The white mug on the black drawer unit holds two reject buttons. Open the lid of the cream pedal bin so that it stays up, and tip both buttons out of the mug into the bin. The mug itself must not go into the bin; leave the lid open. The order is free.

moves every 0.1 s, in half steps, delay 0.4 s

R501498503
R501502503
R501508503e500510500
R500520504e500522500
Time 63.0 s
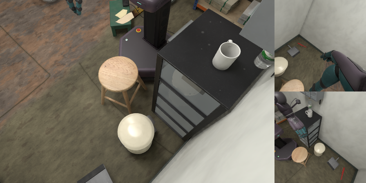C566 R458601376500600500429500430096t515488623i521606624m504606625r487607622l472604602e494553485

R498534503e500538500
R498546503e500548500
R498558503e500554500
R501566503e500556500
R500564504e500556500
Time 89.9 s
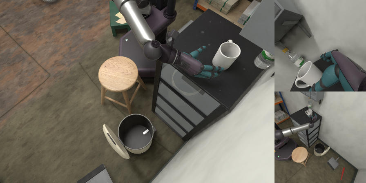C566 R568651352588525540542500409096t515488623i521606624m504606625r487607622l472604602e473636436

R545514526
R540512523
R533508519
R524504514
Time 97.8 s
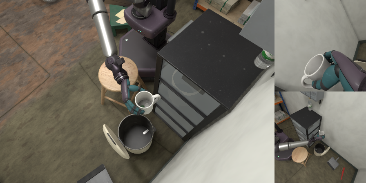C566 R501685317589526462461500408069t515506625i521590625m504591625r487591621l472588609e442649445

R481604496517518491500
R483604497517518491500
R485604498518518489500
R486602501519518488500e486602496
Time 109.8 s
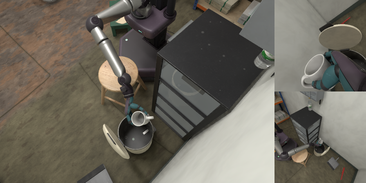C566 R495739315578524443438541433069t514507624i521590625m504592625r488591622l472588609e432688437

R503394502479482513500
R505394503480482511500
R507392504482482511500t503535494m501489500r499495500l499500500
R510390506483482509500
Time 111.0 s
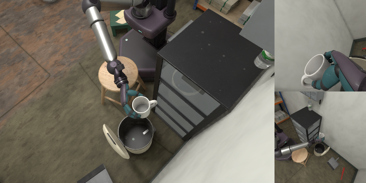C566 R498692316587526459457502410069t515506624i521590625m504591626r487591622l473587610e433663444

R545400519500484500500l499503499
R551404520500482500500
R554410522500484500500
R557414526500482500500
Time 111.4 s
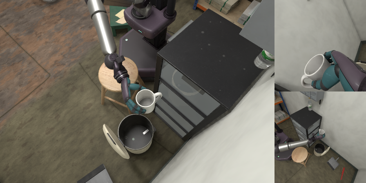C566 R503675317591526466465500406069t516506624i521590625m504591626r487591622l473587610e440651445

R563422532500482500500
R569428537498480499500
R575438541498478499500
R579444543498476499500
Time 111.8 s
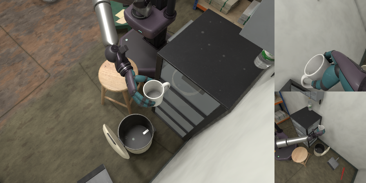C566 R511661321593526475474501403069t516506624i521590625m504591626r487591622l473587610e448641446

R584454546500476500500
R586462547500476500500
R591472550500476500500
R594480552500476500500
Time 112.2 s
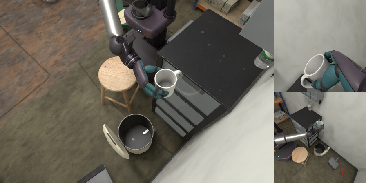C566 R521651326595525484483500401069t516506624i521590625m504591626r487591622l473587610e454636447

R593486554500478500500
R593488554500478500500t501535494i501480500m500489499l498502499
R593490551500478500500
R594492550500478500500
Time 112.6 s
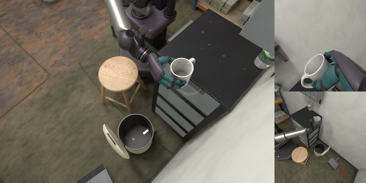C566 R537644334597525499498500400069t516506624i521590625m504591626r487591622l473587610e458633447

R595492548499476502500
R595492548499474502500
R591498546498470503500
R589506547498470503500
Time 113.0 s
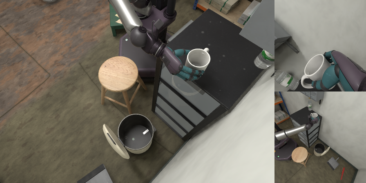C566 R550643342596526509509500400069t515506624i522590625m504591626r487591622l472587610e461632446

R587518546498468503500
R586526543498468503500
R576538537498476503500
R563544532499486502500
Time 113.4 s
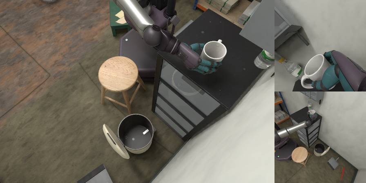C566 R567643350593527525526500403069t515506624i522589625m504591626r487591622l472587610e466633442

R543540525
R529532517
R515518511
hold
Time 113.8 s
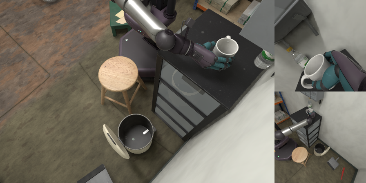C566 R580648357587529539541500409069t515506624i522589625m504591626r487591622l472587610e472636436

hold
hold
hold
R499500502
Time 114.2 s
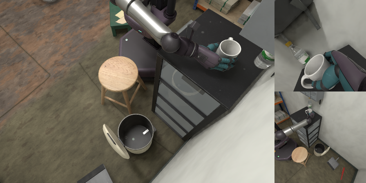C566 R585653359587529540542500409069t515506624i522589625m504591626r487591622l472587610e473638433

R499502502
R502506501
R502508501t503536494i499481499l500503499
R502506501
R501504503
R501502503l500501500
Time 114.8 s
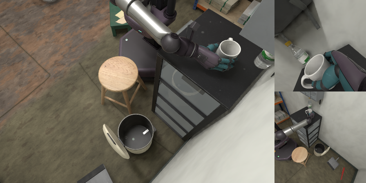C566 R585654360587529540542500409069t515506624i522589625m504591626r487591622l472587610e472638433

R502502501
R500504500
R500504500
R499504502
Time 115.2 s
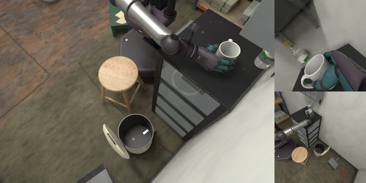C566 R585655359587529540542500409069t515506624i521590625m504591626r487591622l472588610e472639433

R498504503
R498504503
hold
R499496502
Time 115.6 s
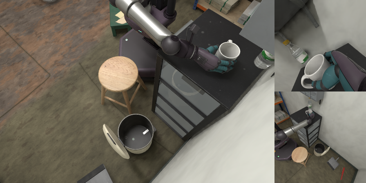C566 R585656359587529540542500409069t515506624i521590625m504591626r487591622l472589609e472639432

hold
hold
hold
hold
